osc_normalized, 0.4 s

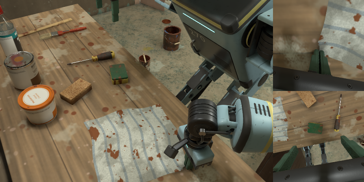R 476 -146 284, 0 0 -100, 0 -100 0, 110. L 485 350 13, 0 -2 -100, -24 -97 2, 2. Camera 824 600 672, -39 -62 -68, -85 53 0

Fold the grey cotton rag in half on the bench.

[0.000, 0.000, 0.000, 0.000, 0.000, 0.000, -1.00, -0.014, -0.045, 0.072, 0.022, -0.012, -0.002, 1.00]
